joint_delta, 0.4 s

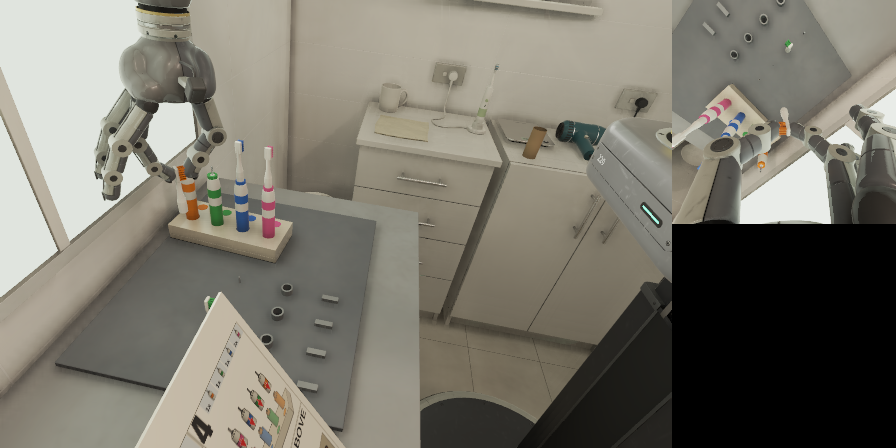R joints 5 48 5 79 -18 61 -61, 723 -8 244, 3 4 -100, 71 70 5, 8, tips 0 -17 175, 30 94 176, 0 15 177, -30 94 176. Torso joints 905. Base. Camera 429 451 523, 9 -81 -58, -98 -18 10

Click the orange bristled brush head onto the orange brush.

R564544533392445592274492t500519492i500500500m500470485r500500500 B500500500
